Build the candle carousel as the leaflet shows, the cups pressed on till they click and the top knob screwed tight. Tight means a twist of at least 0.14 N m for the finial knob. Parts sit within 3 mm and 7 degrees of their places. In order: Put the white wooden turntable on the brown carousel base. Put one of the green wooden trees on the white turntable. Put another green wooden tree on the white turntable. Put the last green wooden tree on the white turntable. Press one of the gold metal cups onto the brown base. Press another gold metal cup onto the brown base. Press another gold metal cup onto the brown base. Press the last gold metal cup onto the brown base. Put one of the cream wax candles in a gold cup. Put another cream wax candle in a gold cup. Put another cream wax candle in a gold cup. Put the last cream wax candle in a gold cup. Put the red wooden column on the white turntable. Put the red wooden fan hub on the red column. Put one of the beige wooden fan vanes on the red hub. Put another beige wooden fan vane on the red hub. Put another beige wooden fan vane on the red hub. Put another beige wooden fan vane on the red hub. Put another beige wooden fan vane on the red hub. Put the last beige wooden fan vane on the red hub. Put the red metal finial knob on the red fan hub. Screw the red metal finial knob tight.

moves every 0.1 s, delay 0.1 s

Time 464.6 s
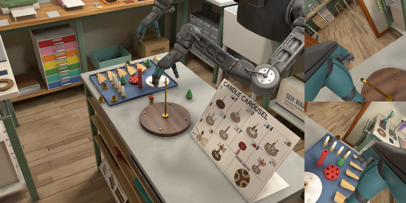C535 R495675649500600500411500454096t515488623i521606624m504606625r487607622e567572713 L512674538500600500589500546096t515512623i521394624m504394625r487393622e601648490

hold
R500498500 L500498500
R500492500e500492500 L500492500e500492500
R500483500e500483500 L500483500e500483500
R500476500e500476500 L499475500e500477500
R500472500e501472498 L500472500e499475500
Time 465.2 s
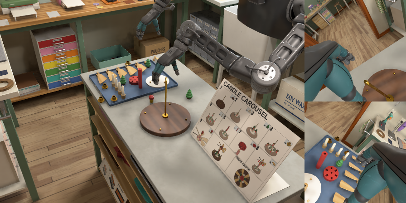C535 R495670649500600500411500454096t515488623i521606624m504606625r487607622e567569712 L512670538500600500589500546096t515512623i521394624m504394625r487393622e601645490

R500473500e501473499 L500473500e499476500
R500476500e501476499 L500475500e499477500
R500480500e500480500 L500480500e500479500
R500480500e500480500 L500481500e500479500
R500480500e500480500 L500480500e500479500
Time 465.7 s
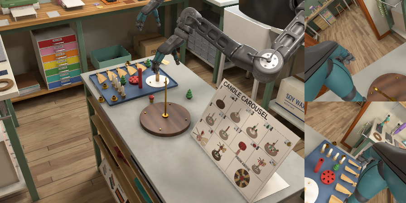C535 R495657649500600500411500454096t515488623i521606624m504606625r487607622e567556712 L512657538500600500589500546096t515512623i521394624m504394625r487393622e600633490

R500481500e499481501 L500481500e501480500
R500486500e498486502 L500486500e502482500
L500494500
hold
hold
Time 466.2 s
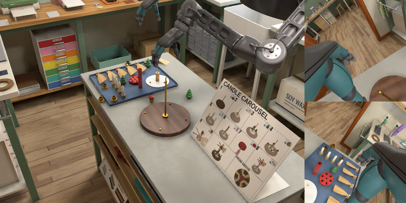C535 R495651649500600500411500454096t515488623i521606624m504606625r487607622e567548713 L512650538500600500589500546096t515512623i521394624m504394625r487393622e601624490

hold
hold
B502500500
B511500500
B526500500
B541500500
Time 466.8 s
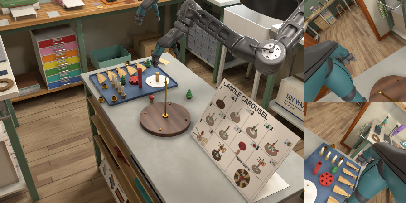C535 R494651649500600500411500454096t515488623i521606624m504606625r487607622e566548712 L512650538500600500589500546096t515512623i521394624m504394625r487393622e600624490

B550500500
B551500499
B544500499
B529500500
hold
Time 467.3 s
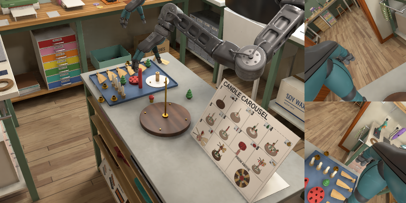C535 R473650638500600500411500454096t515488623i521606624m504606625r487607622e545548701 L490650527500600500589500546096t515512623i521394624m504394625r487393622e579624479

hold
hold
hold
hold
hold
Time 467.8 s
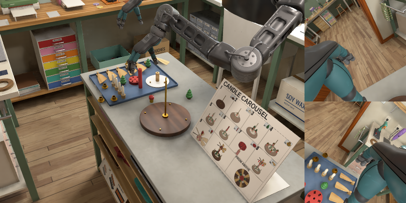C535 R471650637500600500411500454096t515488623i521606624m504606625r487607622e543548700 L488650526500600500589500546096t515512623i521394624m504394625r487393622e577624478

hold
Rr500497501
Ri501500500m501500500r500476499
Ri502500500m502500500r501442481
Rr502439455
Ri502500500r503461449
hold
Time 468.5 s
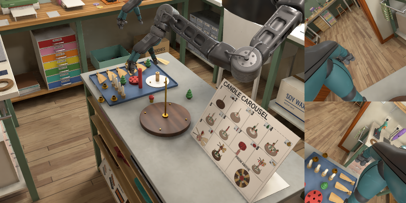C535 R471650637500600500411500454096t515488623i523605624m506606625r488551604e543548700 L488650526500600500589500546096t515512623i521394624m504394625r487393622e577624478

Rr501499485
Rr500500494
hold
R500501499
R501503496500498500500
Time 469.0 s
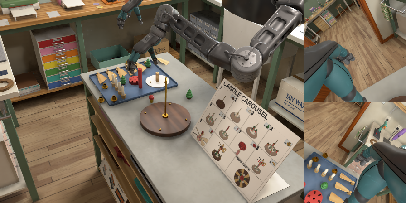C535 R471650637500600500411500454096t515488623i524605624m506606625r490540566e543548700 L488650526500600500589500546096t515512623i521394624m504394625r487393622e577624478

R501506492501496500500
R501508489501495501500
R502511485501493501500
R503513482501492501500
R504516478501490501500e485519499
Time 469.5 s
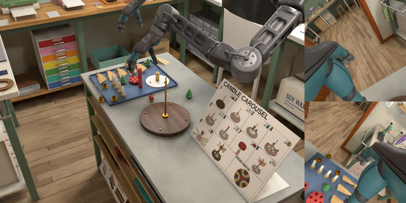C535 R471654632499600501415500447096t515488623i524605624m506606625r490540566e540552701 L488650526500600500589500546096t515512623i521394624m504394625r487393622e577624478

R505518475500489502500e484522498
R506519472500489502500e485526500
R507519470499489503500e486533499
R507520468499488504500e487536499
R509521467499488504500
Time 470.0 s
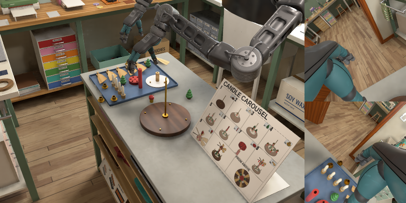C535 R473663619496600501426498432096t515488623i524605624m506606625r490540566e532565700 L488650526500600500589500546096t515512623i521394624m504394625r487393622e577624478

R509521466498488505500
R509520466497490506500
R510520467497491506500e500550495
R510518468497493507500e505551495
R510515470495496507500e512552495
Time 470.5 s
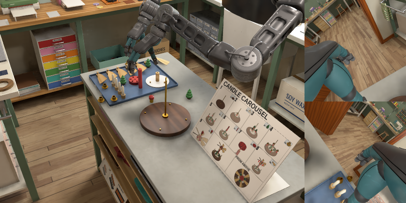C535 R478673601486599496442489420096t515488623i524605624m506606625r490540566e529588699 L488650526500600500589500546096t515512623i521394624m504394625r487393622e577624478

R509508470493498506500e518551494
R508504474491502505500e526551495
R506498481488507504500e534548494
R502495491487511504500e543543496
R498495504489514504500e550538496
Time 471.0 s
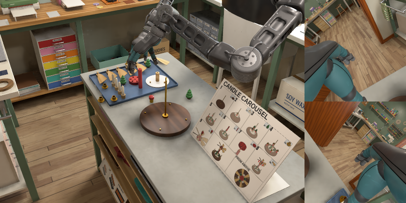C535 R481677587477596483443473423096t515488623i524605624m506606625r490540566e539614696 L488650526500600500589500546096t515512623i521394624m504394625r487393622e577624478

R494497518491516503500e555533496
R493500532494519503500e560527496
R493503546497521504500e564520495
R495506558500522504500e566512493
R499509570503523503500e567505492
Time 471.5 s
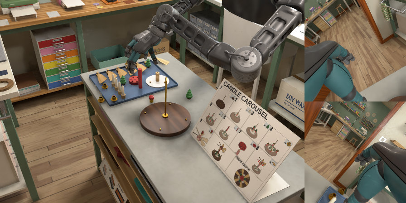C535 R478676599465591479426459447096t515488623i524605624m506606625r490540566e568629694 L488650526500600500589500546096t515512623i521394624m504394625r487393622e577624478

R504510578506523502500e566499490
R511509584509523502500e564493488
R518506587512522502500e560487487
R525505587512521500500e557483486
R533507578507521497500e551480486
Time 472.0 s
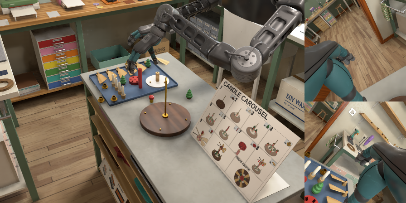C535 R482680640458590505412460476096t515488623i524605624m506606625r490540566e601627689 L488650526500600500589500546096t515512623i521394624m504394625r487393622e577624478

R538514548493520493500e539480489
R534522505477517490500e521486495
R525525471468513489500e504495500
R518522458468509489500e495500504
R515517458472507490500e492501506
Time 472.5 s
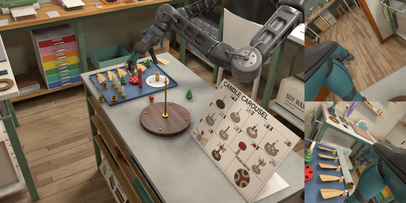C535 R499688656472596497404473511096t515488623i524605624m506606625r490540566e616619685 L488650526500600500589500546096t515512623i521394624m504394625r487393622e577624478

R513513464477506491500e492501506
R511509471481505491500
R510507478485504493500
R507504484489503495500
R505503490494502496500e496499503
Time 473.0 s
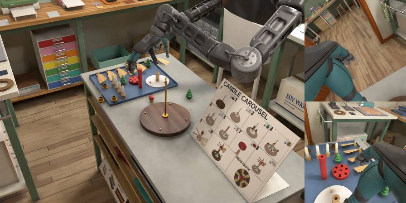C535 R506694638484591462404495528096t515488623i524605624m506606625r490540566e613620687 L488650526500600500589500546096t515512623i521394624m504394625r487393622e577624478

R501501496
R500500499499500500500
hold
hold
R500508500t500502501i500497501m500498500
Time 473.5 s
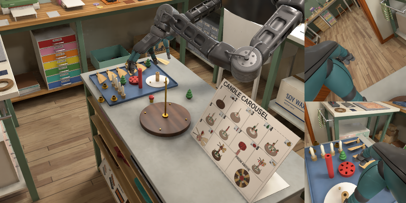C535 R507695635486589457405500530096t515488623i524605624m506606625r490540566e613619687 L488650526500600500589500546096t515512623i521394624m504394625r487393622e577624478

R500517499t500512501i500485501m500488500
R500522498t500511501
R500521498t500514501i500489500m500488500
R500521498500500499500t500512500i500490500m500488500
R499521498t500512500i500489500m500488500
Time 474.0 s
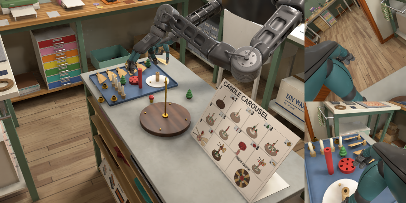C535 R507703634486589457405500530078t515500624i524590626m506594625r490540566e612624684 L488650526500600500589500546096t515512623i521394624m504394625r487393622e577624478

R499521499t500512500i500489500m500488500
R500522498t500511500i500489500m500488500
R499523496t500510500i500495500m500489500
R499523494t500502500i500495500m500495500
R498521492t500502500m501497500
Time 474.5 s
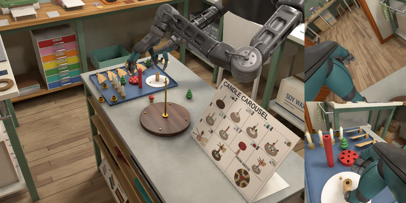C535 R507714633487589457405501530043t515518625i524575626m506575625r490540566e610630680 L488650526500600500589500546096t515512623i521394624m504394625r487393622e577624478

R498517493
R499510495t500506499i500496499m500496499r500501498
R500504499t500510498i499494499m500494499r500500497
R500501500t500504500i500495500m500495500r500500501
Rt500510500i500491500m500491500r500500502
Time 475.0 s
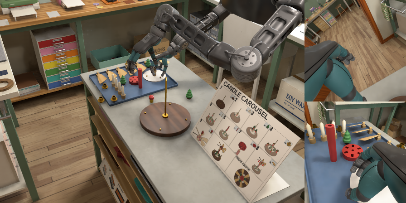C535 R506722630487589457405501530032t515523624i524570625m506570625r490540564e609635676 L488650526500600500589500546096t515512623i521394624m504394625r487393622e577624478

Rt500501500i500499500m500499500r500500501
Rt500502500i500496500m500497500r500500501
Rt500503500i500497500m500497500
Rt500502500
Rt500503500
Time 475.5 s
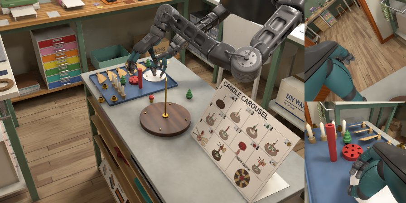C535 R506722630487589457405501530020t515529624i524563625m506564625r490540566e609635676 L488650526500600500589500546096t515512623i521394624m504394625r487393622e577624478

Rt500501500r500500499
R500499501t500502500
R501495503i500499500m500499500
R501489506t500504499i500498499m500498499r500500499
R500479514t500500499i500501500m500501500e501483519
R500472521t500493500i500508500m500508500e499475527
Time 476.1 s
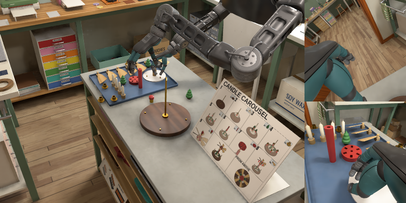C535 R507719631487589457405501530013t515533624i524560625m506560625r490540566e609633677 L488650526500600500589500546096t515512623i521394624m504394625r487393622e577624478

R496474530t500488501i500512501m500512501r500500501
R493483534500500501500t500489501i500510500
R491494533
R493504527i500502500
R496509516
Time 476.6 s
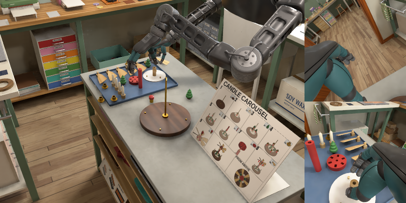C535 R504710646486589457405500530035t515522624i524571625m506572625r490540566e607621690 L488650526500600500589500546096t515512623i521394624m504394625r487393622e577624478

R498509507
R500506502
hold
hold
hold
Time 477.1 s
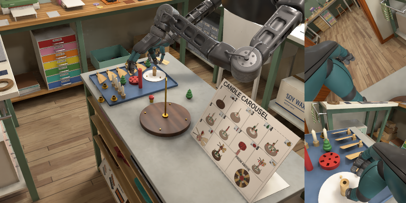C535 R503713650486589457405500530036t515521624i524572625m506572625r490540566e604621692 L488650526500600500589500546096t515512623i521394624m504394625r487393622e577624478

R499510494
R497519489
R497522487
R498517490500499499500t500506500i500494500m500494500
R499511494t500502500i500498500m500499500
